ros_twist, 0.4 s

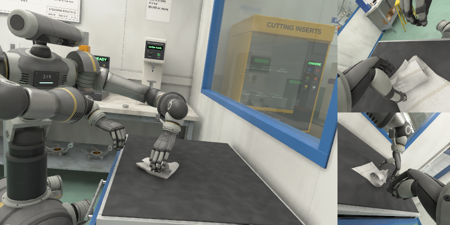R 500 140 77, 35 13 -93, 87 32 37, 0, tips 12 45 102, 21 41 103, 3 40 104, -10 42 102, -23 44 92. L 625 221 40, -3 14 -99, -22 96 15, 66, tips 12 0 104, 17 -78 105, 4 -79 105, -11 -79 102, -23 -78 90. Camera 1139 -380 383, -63 75 -20, 75 65 12

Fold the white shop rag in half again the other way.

right_twist: {linear: {x: 0.002, y: -0.005, z: 0.002}, angular: {x: 0.00, y: 0.00, z: 0.00}}
right_gripper: {position: 0.000}
right_thumb: {thumb_x: 0.000, thumb_y: 0.000, thumb_z: 0.000}
right_index: {index_x: 0.000, index_y: 0.000, index_z: 0.000}
right_middle: {middle_x: 0.000, middle_y: 0.000, middle_z: 0.000}
right_ring: {ring_x: 0.000, ring_y: 0.000, ring_z: 0.000}
right_little: {little_x: 0.000, little_y: 0.000, little_z: 0.000}
left_twist: {linear: {x: -0.004, y: 0.002, z: 0.011}, angular: {x: 0.13, y: 0.04, z: 0.00}}
left_gripper: {position: 0.066}
left_thumb: {thumb_x: 0.000, thumb_y: 0.000, thumb_z: 0.000}
left_index: {index_x: 0.000, index_y: 0.000, index_z: 0.000}
left_middle: {middle_x: 0.000, middle_y: 0.000, middle_z: 0.000}
left_ring: {ring_x: 0.000, ring_y: 0.000, ring_z: 0.000}
left_little: {little_x: 0.000, little_y: 0.000, little_z: 0.000}
